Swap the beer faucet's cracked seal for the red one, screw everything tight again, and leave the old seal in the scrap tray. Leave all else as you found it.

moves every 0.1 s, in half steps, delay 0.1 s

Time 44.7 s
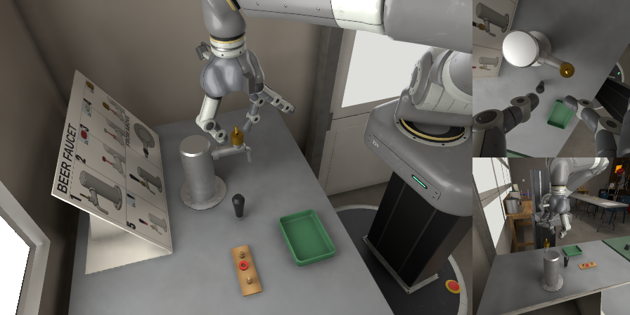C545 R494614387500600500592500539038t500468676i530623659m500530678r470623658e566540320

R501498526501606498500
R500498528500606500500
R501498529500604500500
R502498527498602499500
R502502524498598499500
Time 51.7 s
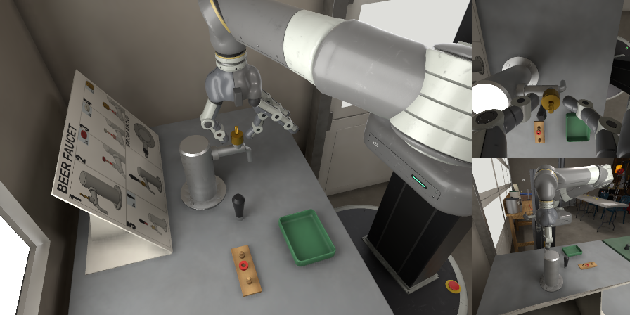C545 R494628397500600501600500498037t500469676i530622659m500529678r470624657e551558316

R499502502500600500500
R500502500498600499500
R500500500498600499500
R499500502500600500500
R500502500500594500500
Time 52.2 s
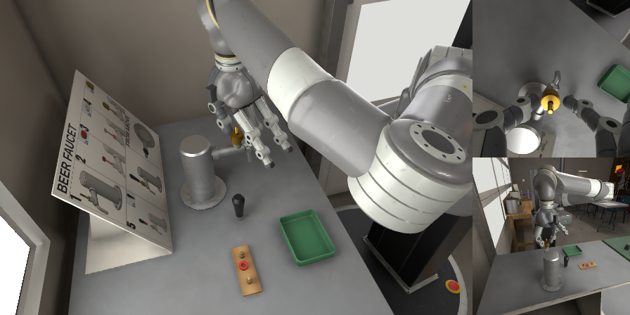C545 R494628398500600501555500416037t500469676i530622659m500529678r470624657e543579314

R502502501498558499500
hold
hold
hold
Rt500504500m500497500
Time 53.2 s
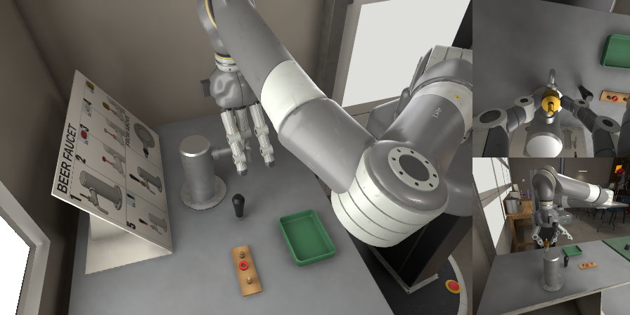C545 R494628398500600499533499406026t500474676i530621660m500523677r470624657e541583315

R498498499500478500500t500532485i500496503m500455475r500493506
R500498500502458501500t500534483i500493505m500453472r500492506
R500498500502430501500t500533484i500495504m500455474r500492506
R500498500500408500500t500531485i500497502m500456475r500492506e522440499
R500496500500398500500t500530486i500499501m500457476r500492505
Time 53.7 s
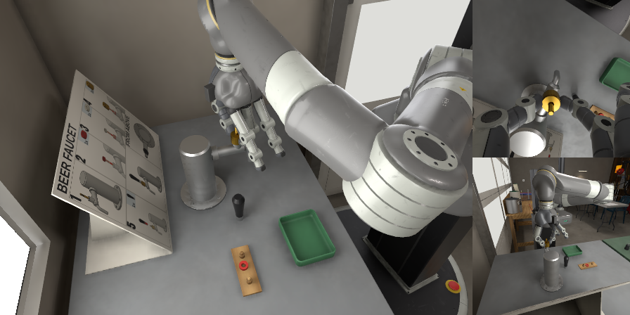C545 R494628398500600499575499434022t500476675i530610669m500521677r470613666e544573315

R500496500500396500500m500457477r500492505
R500496500502398501500t500529487i500497502m500458477r500492505
R500496500502398501500i500498501r500492505
R500496500502398501500
R500496500499398502500i500498501m500459478r500496502
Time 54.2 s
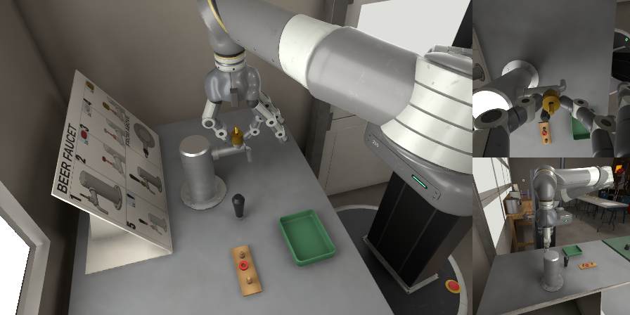C545 R494628398501600500596499527022t500476675i530607671m500521677r470601674e552552319

R500496500499396502500t500528487i500496502
R500496500500398500500
R500496500502398501500i500496502r500498501
R500496500499398502500i500496502
R500496500499398502500e530434555
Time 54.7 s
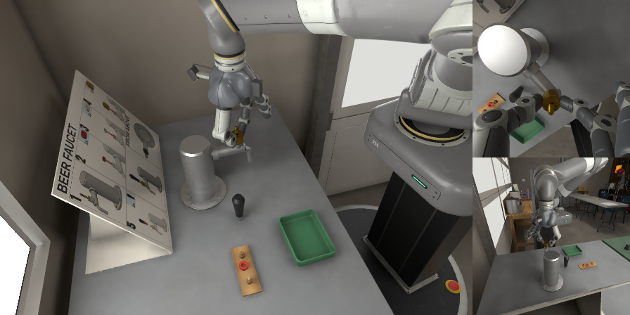C545 R494628398500600500530500595022t500476675i530602673m500521677r470598675e561530331

R500496500500398500500i500496502r500498500
R500496500500400500500
R500496500499400502500i500497501r500498500
R500496500499398502500
R500494500500404500500i500497501r500499501
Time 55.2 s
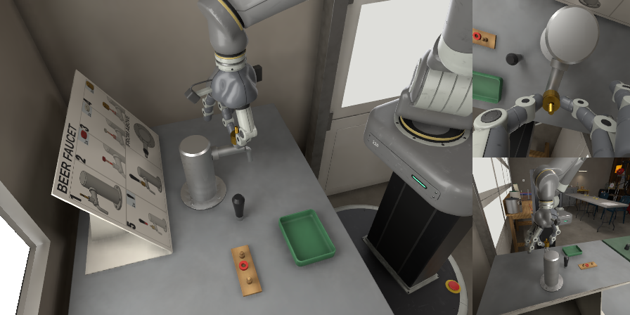C545 R494628398500600500445500584022t500476675i530597675m500521677r470595676e567517346

R498494499500442500500
R498496499500482500500
hold
hold
Rt500515495m500478491
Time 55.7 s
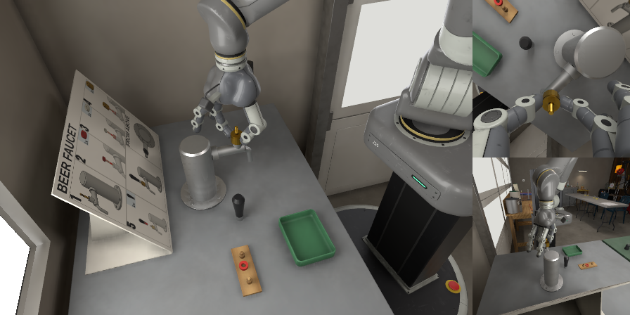C545 R494628398500600500419500559022t500476675i530595676m500521677r470595676e570511356

Rt500501500m500499500
R500496500500504500500t500499500m500501500
R500496500500510500500t500498500m500502500
R500498500498530499500t500497499m500503499
R500500500498552499500t500496500i500508496m500505500r500509496e485524459
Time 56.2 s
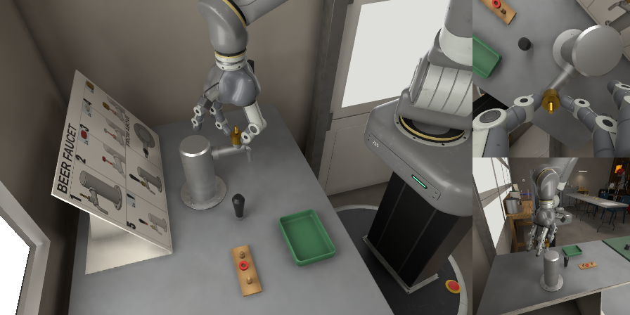C545 R494628398500600500426500567028t500473676i530595676m500524678r470595676e569512354

R500502500500576500500t500495499i500517491r500517491
R500502500500594500500t500497500i500517490r500521487
R502500501500600500500i500516489r500518487
R502500501500600500500i500514490r500512490
R500502500500600500500i500511492m500501500r500508493e470570433
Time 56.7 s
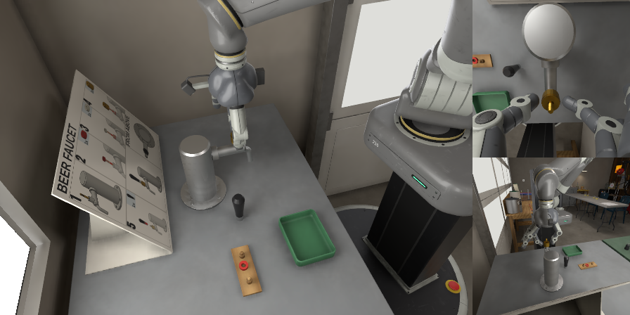C545 R494628398500600500493500600036t500469675i530615664m500528678r470618663e565521340

R500502500500602500500r500505496
R500500500500600500500i500502498
R502500501500600500500i500501499r500502499
R502502501500600500500i500503498
R500502500498600499500
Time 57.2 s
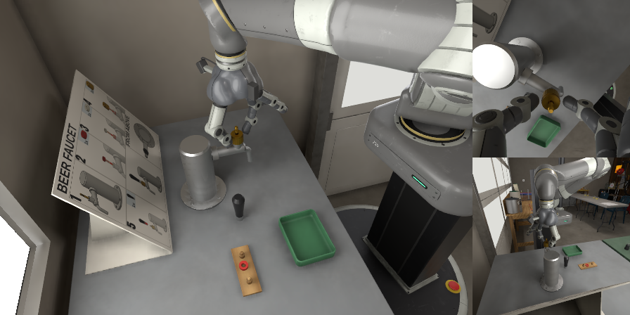C545 R494628398500600501584499554037t500469675i530623659m500529678r470625657e556546321

R500500500497600501500i500502498
R500500500500600500500
R500502500500600500500
R500502500500602500500
R500502500498600499500
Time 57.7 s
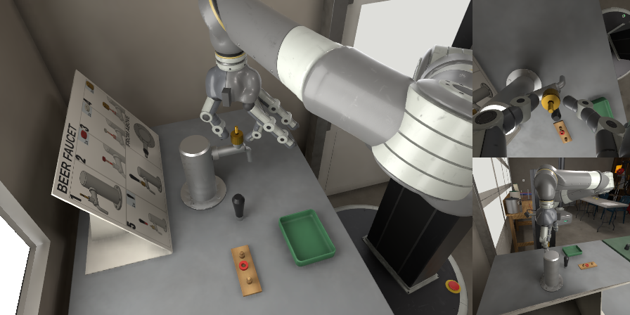C545 R494628398500600500595500470037t500469675i530625656m500529678r470625657e549563315

R500500500498600499500
R499500502500600500500
R499502502500594500500
R500502500498556499500
R500500500498518499500
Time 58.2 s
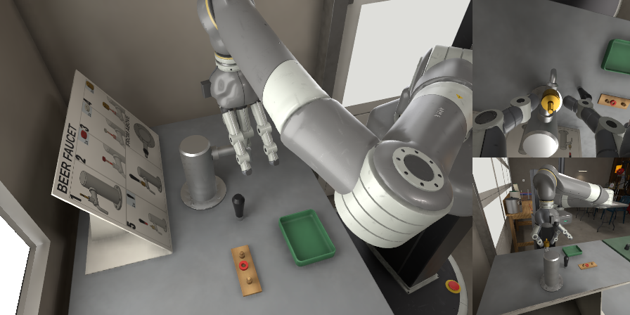C545 R494628398500600501534501406037t500469675i530625657m500529678r470625657e542583314

hold
hold
Rt500503500m500496500
R501500503t500510500m500490500
R501500503500498500500t500508498i500497503m500488497r500498501
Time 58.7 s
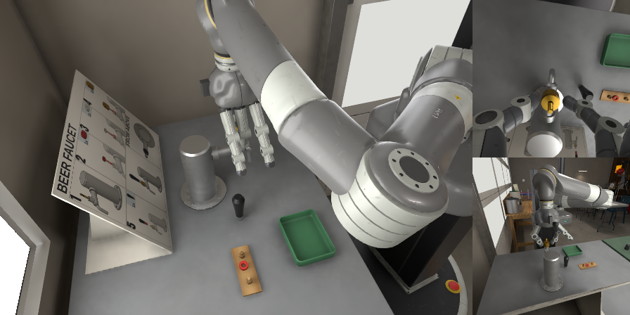C545 R494628398500600500532500405034t500470675i530625657m500527678r470625657e541584315

R500500500t500501500i500499500m500498500r500499500
R500500500500498500500t500506498i500498501m500488496r500499501
R500500500500492500500t500520493i500497503m500469487r500495504
R500500500500476500500t500532486i500496503m500454474r500492506
R500498500500456500500t500533484i500494505m500452471r500492506
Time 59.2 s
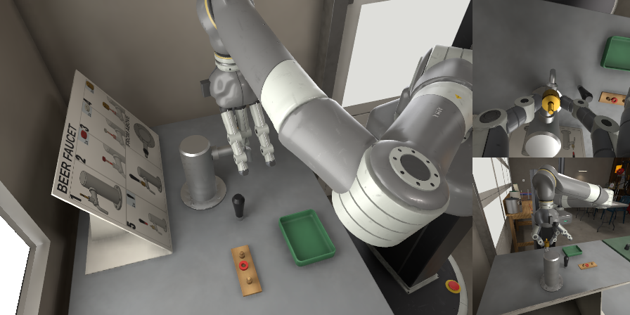C545 R494628398500600500541500409022t500475675i530619662m500521677r470619662e542582315

R500498500500430500500t500533484i500492506r500492506
R500498500499410502500t500532485i500492506m500453473r500492505
R500496500499400502500t500531485i500493505m500454473r500492505e526430504
R500498500502396501500t500530486i500495503m500454474r500492505
R500498500502396501500r500492505
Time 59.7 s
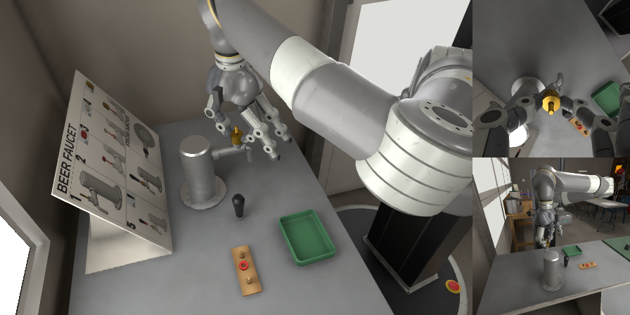C545 R494628398500600500595500469022t500476675i530608670m500521677r470607669e548565316

R500496500500398500500i500498501m500455474r500492504
R500496500500398500500i500496502r500492504
R500496500502398501500i500495503r500493504
R500496500501398503500
R500496500499398502500i500496502m500455475
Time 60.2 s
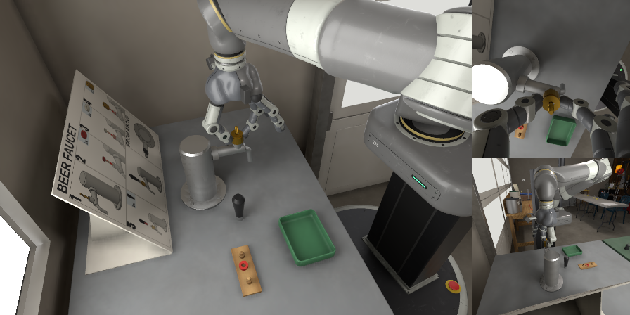C545 R494628398500600500578500563022t500476675i530603673m500521677r470596676e556543323

R500496500500400500500
R500496500500400500500
R500496500500398500500i500498501e528434554
R499496502499398502500
R500496500499398502500
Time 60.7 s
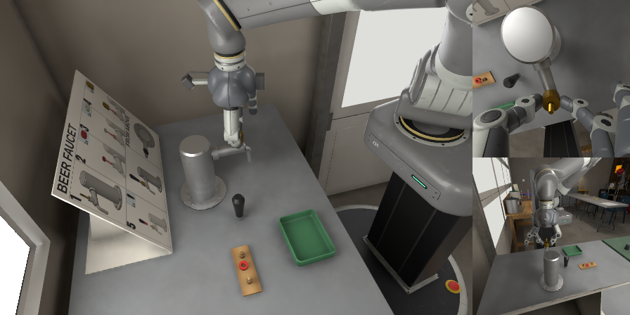C545 R494628398501600500501500600022t500476675i530599675m500521677r470595676e562527335

R500496500500398500500
R500496500500398500500
R498496499500406500500e520458568
R497496501499442502500i500498500
hold
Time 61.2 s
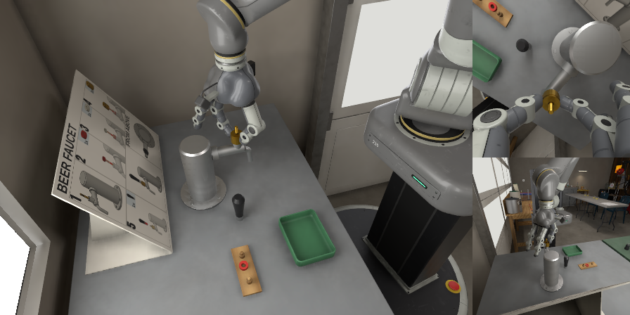C545 R494628398500600500420500560022t500476675i530598675m500521677r470595676e570511356

Ri500498501m500456475
Ri500498501
Rt500523491m500465484
Rt500508498i500500499m500487496
Rt500499500i500501499m500501500
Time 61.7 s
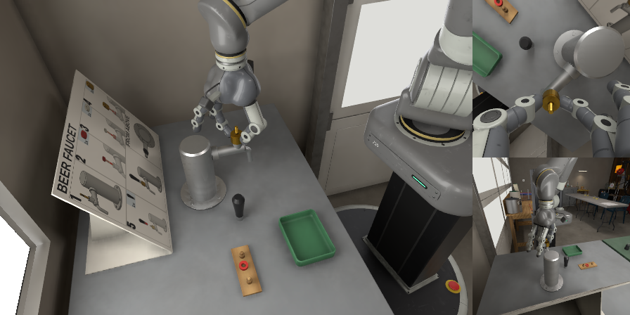C545 R494628398500600500419500559022t500475675i530595676m500521677r470595676e570511356

R500498500500504500500t500498500m500502500
R500498500500510500500t500498499m500503499
R500500500500530500500t500497499m500503499
R500500500498552499500m500503500
R500500500499576497500e480538439
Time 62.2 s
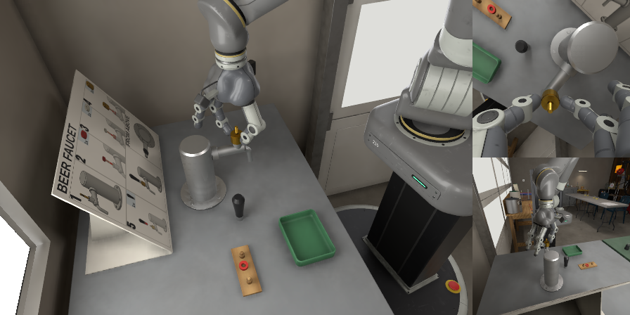C545 R494627398500600500434500575031t500471675i530596675m500525677r470595676e569513352

R502500501500594500500i500510495m500503500r500510495
R501502498500600500500t500499501i500515492m500503501r500517491
R502502501500600500500i500521487r500522486
R499502502500600500500t500499501i500518488r500518487
R500500500500602500500i500513490e470572438
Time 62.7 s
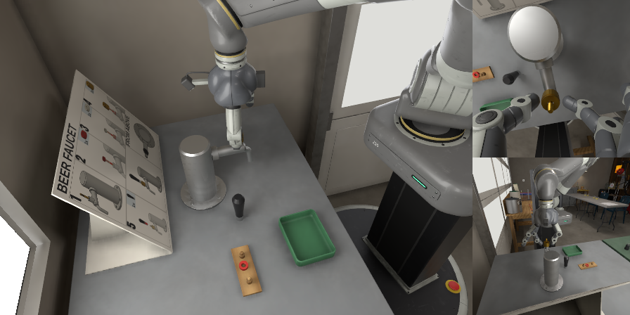C545 R494628398500600500512500599036t500469676i530614665m500529678r470614666e563525336

R502500501500602500500i500507494r500507494
R500502500500600500500i500504497r500504496
R500502500498600499500r500503497
R500500500498600499500
R500500500500600500500
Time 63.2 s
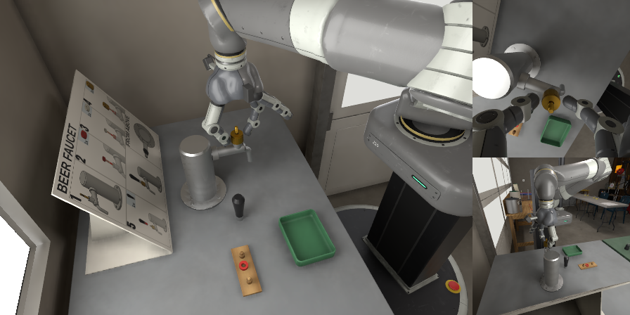C545 R494628398500600500589500545037t500469676i530625657m500529678r470624657e555545322

R500502500500600500500
R500502500500600500500
R501500503500600500500
R502500501498600499500
R500502500498600499500
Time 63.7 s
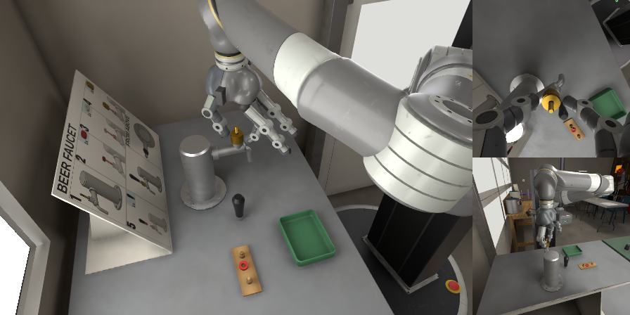C545 R494628398500600500583500444037t500469676i530624657m500529678r470624657e546570315

R497502501500600500500
R500500500500594500500
R502500501498558499500
hold
hold
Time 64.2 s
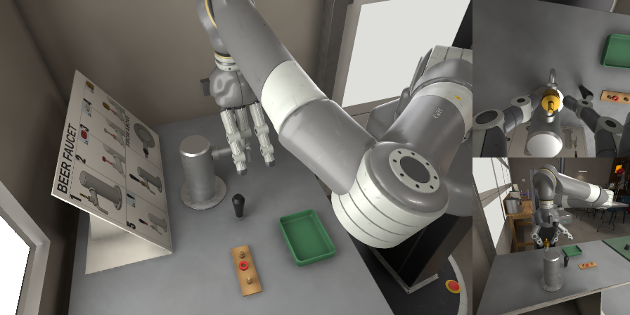C545 R494628398500600500531500405037t500469676i530624657m500529678r470624657e541584315

R500500500500498500500
Rt500504500m500495500
Rt500510500
Rt500505500m500494500
Rt500505500m500494500
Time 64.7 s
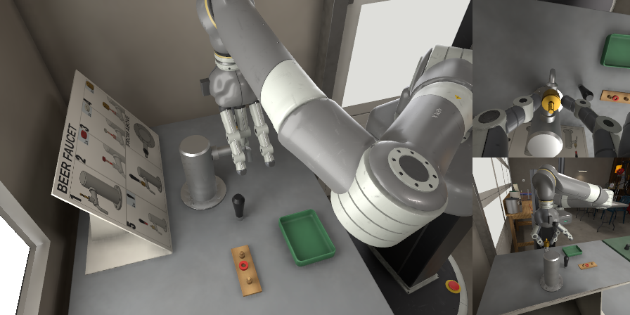C545 R494628398500600500532500405028t500474676i530624657m500525678r470624657e541584315

R500500500499498502500t500501500m500498500
R501500498499496502500t500513496i500498501m500481493r500498502
R500500500500492500500t500524490i500495504m500465483r500495504
R500500500500478500500t500529487i500493506m500459478r500492506
R500500500500458500500t500527488i500492506m500463481r500492506
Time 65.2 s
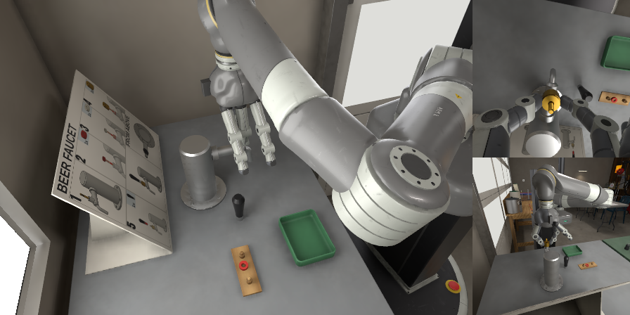C545 R494628398500600500537500407023t500476676i530621660m500522678r470621660e541583315

R500498500500430500500t500526489i500492506r500492506
R500498500500408500500i500492506m500464482r500492505e522442499
R500498500502398501500t500525489i500492505r500492505
R500498500502396501500t500525490i500492505r500492505
R500498500500398500500i500492505r500494504
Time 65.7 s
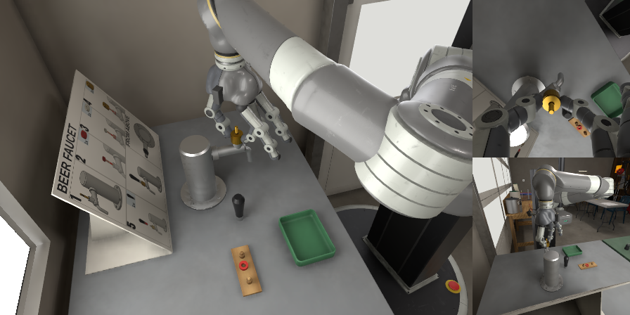C545 R494628398500600500592500460022t500476675i530608669m500522678r470609668e546569315

R500498500500398500500i500492505m500464483r500494504
R500498500502398501500t500524490r500494504
R502498501502398501500i500497502r500494504
R502496501500398500500i500499500m500465483r500493504
R500496500500398500500
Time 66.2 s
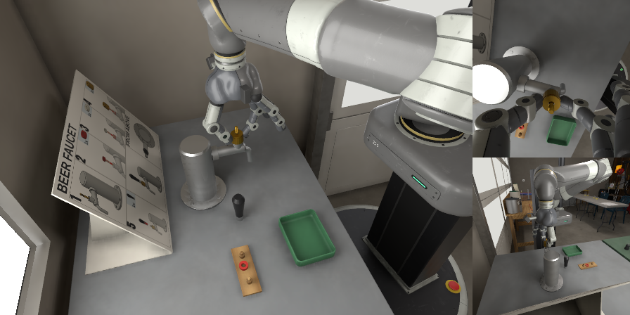C545 R494628398501600500584499554022t500476675i530600675m500522678r470600674e554547321

R500498500499398502500
R500498500499398502500i500498501r500498501
R499496502500398500500
R499496502502400501500e529438557
R499496502501400503500
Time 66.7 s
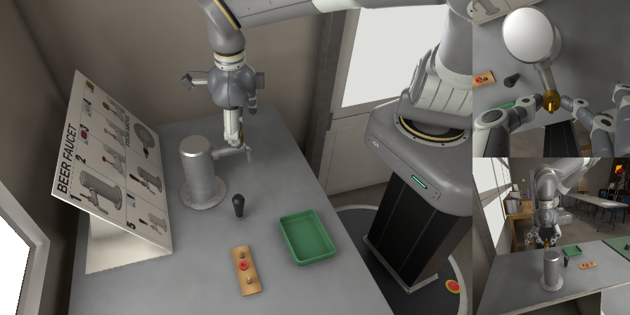C545 R494628398501600500492500600022t500476676i530597676m500522678r470595676e564523338

R499496502499398502500
R499496502500398500500
R497496501500406500500e519460565
R497496501500442500500
R497496501500480500500
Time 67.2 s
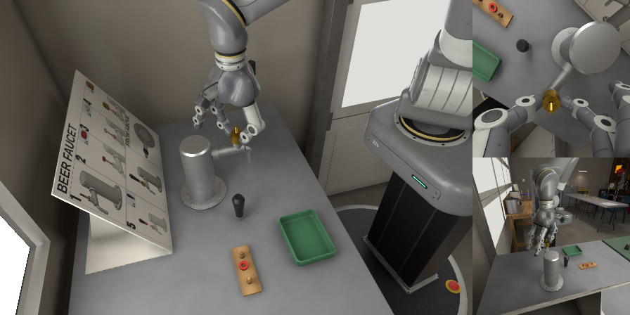C545 R494628398500600500421500562022t500476676i530597676m500522678r470595676e569512354

hold
Rt500524490i500499500m500466484
Rt500518493m500474489
Rt500506498m500491497
R497496501500504500500t500499500i500501500m500501500
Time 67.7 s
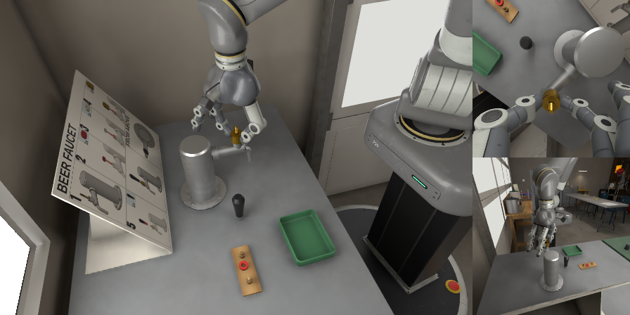C545 R494628398500600500419500558023t500475676i530596676m500522678r470595676e570511356

R498498499500506500500t500498500m500502500
R500498500500510500500t500498500m500503500
R500500500500530500500t500497500m500504500
R500500500500552500500t500496499i500513492m500505500r500514492
R500500500500576500500t500496499i500520487r500520488
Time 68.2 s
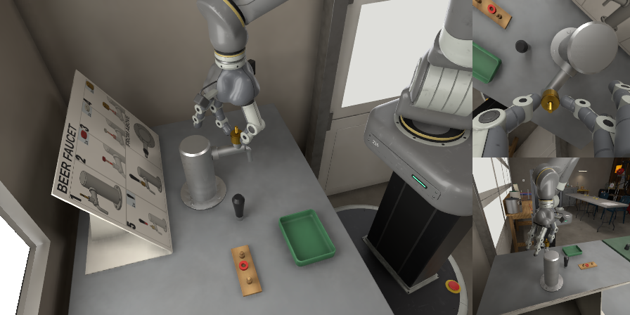C545 R494627398500600501434499575033t500470676i530600674m500527678r470598675e569513351

R502502501498594499500t500498500i500520487r500520487
R502502501498600499500i500514490r500515490e471558427
R500500500500600500500i500509493m500501500r500510492
R501500498500600500500i500506495r500507494
R502502501500602500500
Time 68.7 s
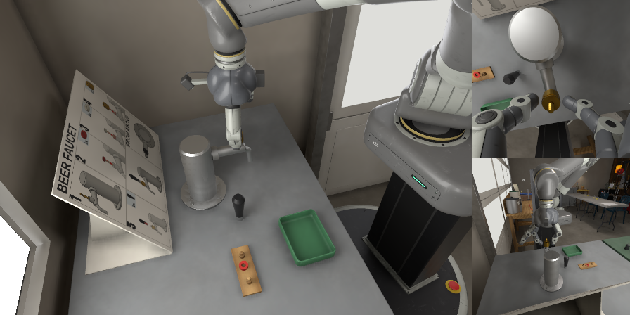C545 R494627398500600500522500598037t500468676i530623659m500529678r470621659e562529332

R501502503500602500500
R500502500500600500500
R500500500500600500500r500501499
R500500500500600500500
R500502500498600499500
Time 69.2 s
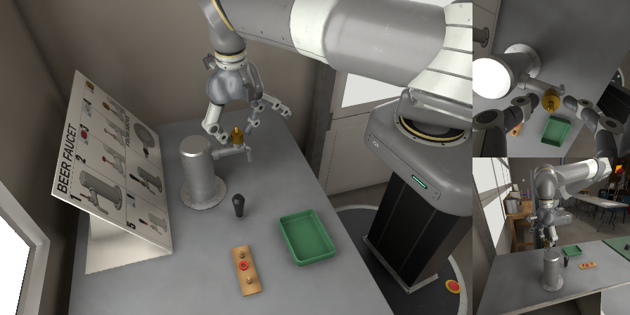C545 R494627398500600501593500536038t500468676i530624657m500529678r470624657e554550319

R502502501498600499500
R499500502500600500500
R500500500500600500500
R500502500500600500500e468582490
R502502501498600499500
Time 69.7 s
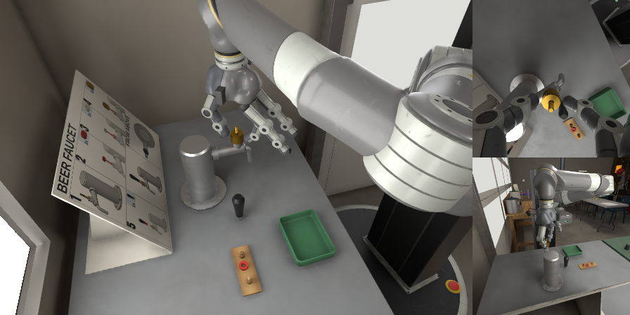C545 R494627398500600500588500452038t500468676i530624657m500529678r470624657e548566315

R500502500497600501500
R500500500499594502500
R500500500500558500500
hold
R501500503
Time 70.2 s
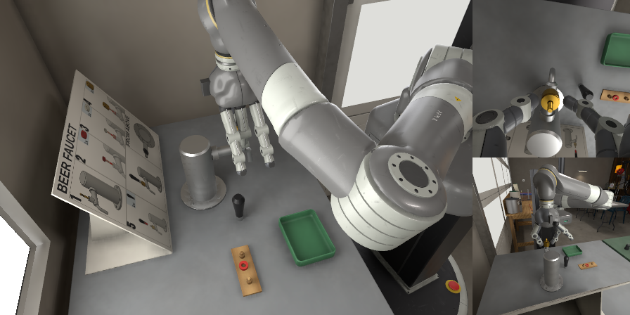C545 R494628397499600500531501405038t500468676i530624657m500529678r470624657e541585314

hold
Rt500505500m500496500
Rm500490500
Rt500506500m500495500
Rt500506500m500495500
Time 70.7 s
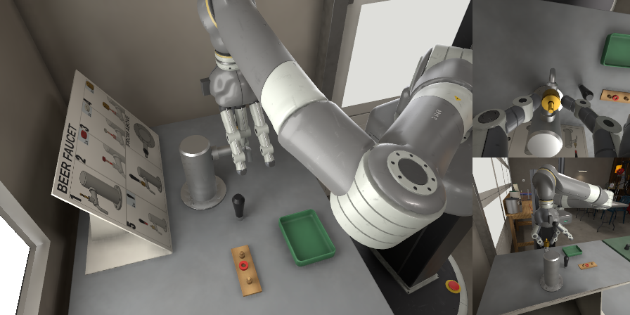C545 R494628398500600500532500405028t500473676i530624657m500524678r470624657e541584315

R500500500500498500500t500501500m500499500
R500500500500496500500t500512495i500498501m500479492r500498503
R500500500500492500500t500524489i500495504m500462481r500495504
R500500500500478500500t500530486i500493506m500455475r500493506
R500498500500458500500t500528487i500492506m500458477r500492506
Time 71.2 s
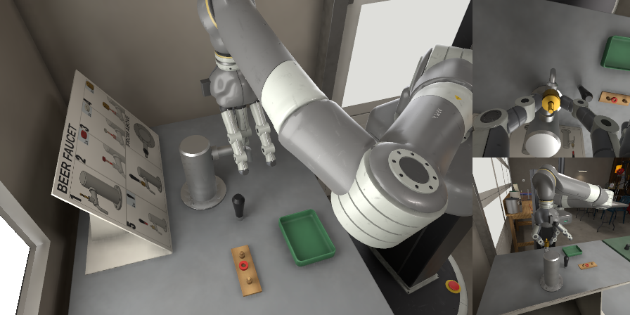C545 R494628398500600500537500407023t500476675i530621660m500522678r470621660e541584315

R502498501500430500500i500492506m500458477r500492506
R502498501500408500500t500527488i500492506r500492506
R502498501500398500500i500492505r500492505
R500498500500398500500i500492505m500458478r500492505
R500496500502398501500i500492505r500492505
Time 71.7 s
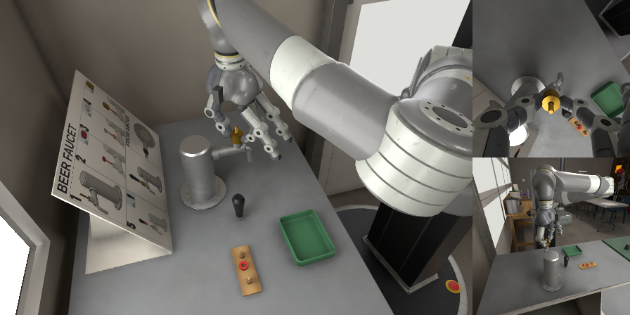C545 R494628398501600499595499469022t500476675i530607670m500521677r470608669e547564316

R502496501502398501500i500492505r500492505
R501498503502398501500i500492504r500492504
R499496502502398501500i500495502m500459478r500492504
R499496502500398500500i500497501r500494503
R499496502500398500500i500496501
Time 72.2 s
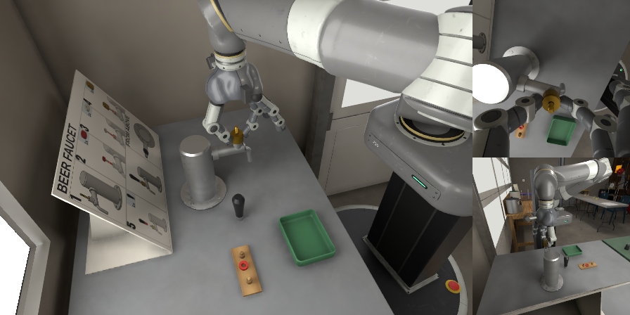C545 R494628398501600500578499562022t500476675i530598675m500521677r470597675e556542323

R499496502499398502500
R499496502499398502500e530432548
R499496502502400501500
R499496502502400501500
R499496502500398500500
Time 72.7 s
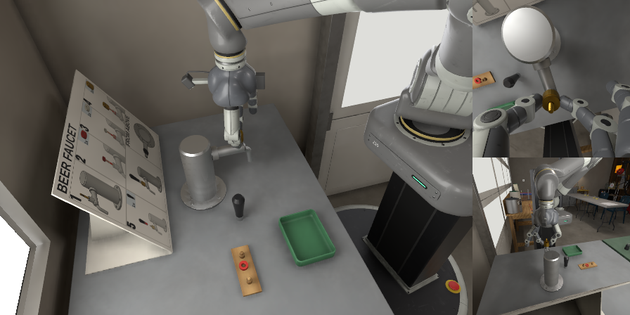C545 R494628398500600501492499600022t500476675i530594676m500521677r470595676e564524338

R497496501498398499500
R498496499500398500500
R498496499499406502500
R498496499499442502500
hold
